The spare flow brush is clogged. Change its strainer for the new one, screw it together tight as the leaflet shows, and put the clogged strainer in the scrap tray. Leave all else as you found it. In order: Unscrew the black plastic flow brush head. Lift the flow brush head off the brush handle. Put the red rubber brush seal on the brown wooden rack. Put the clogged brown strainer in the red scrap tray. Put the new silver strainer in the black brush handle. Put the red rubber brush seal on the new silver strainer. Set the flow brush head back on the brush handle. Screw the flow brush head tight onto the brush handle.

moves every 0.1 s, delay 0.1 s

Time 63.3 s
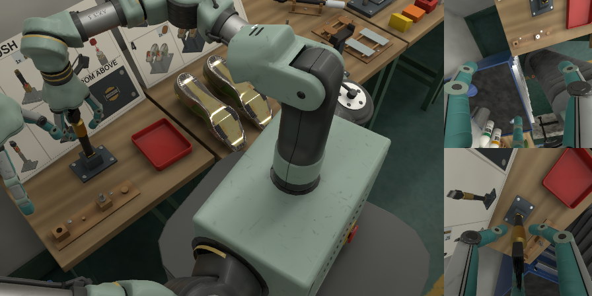C552 R415692412499600500554500416042t500471647i525515647m475514647e482627438 L416644350500600501557499582142t500582647i571459647m429459647e409606283

R502499500500567500500
R502499500500567499500
R501499500500566499500
R501498500499566500500
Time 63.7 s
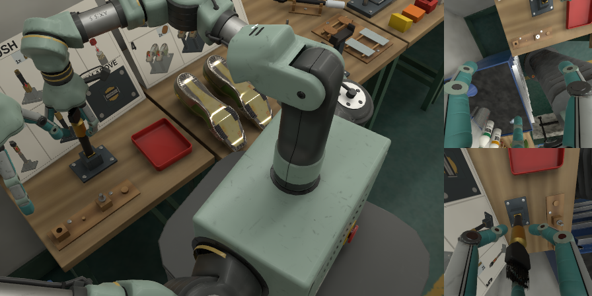C552 R415692413500600500492500400042t500471647i525515647m475514647e482629438 L416644350500600501557499582142t500582647i571459647m429459647e409606283

R501498500500566500500
R502499501500564500500
R502499500500560500500
R502499500500552500500e498512501
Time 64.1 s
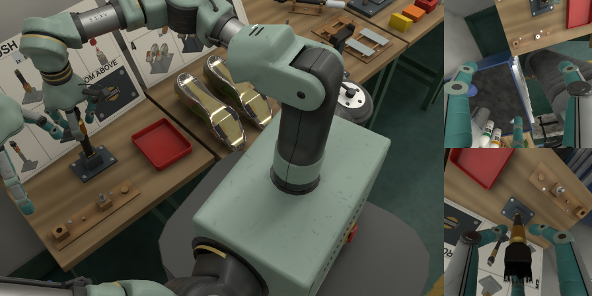C552 R415692413500600500427500431042t500471647i525515647m475514647e482631438 L416644350500600501557499582142t500582647i571459647m429459647e409606283

R502499500499545500500
R502499500499535500500
R502499500500526500500
R502499500500516500500
